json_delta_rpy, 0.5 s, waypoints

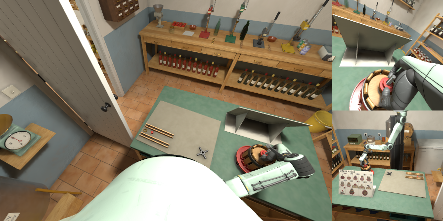R 365 -576 179, 13 13 -98, 58 -81 -3, 17, tips 22 31 129, 23 80 131, 8 54 75, -14 52 67. Base. Camera 104 2 944, 59 2 -80, 3 -100 0

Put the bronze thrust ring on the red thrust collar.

{"arm": {"position": {"x": 0.1, "y": -0.2, "z": 8.6}, "grip": 0.19, "thumb": {"thumb_x": 0.0, "thumb_y": -3.4, "thumb_z": -0.3}, "index": {"index_x": -1.0, "index_y": 5.0, "index_z": -1.0}, "middle": {"middle_x": 0.0, "middle_y": -0.8, "middle_z": 12.6}, "ring": {"ring_x": 1.0, "ring_y": -2.2, "ring_z": 11.6}}, "base": {"forward": -0.1, "left": 0.0, "turn_left": 0.0}}
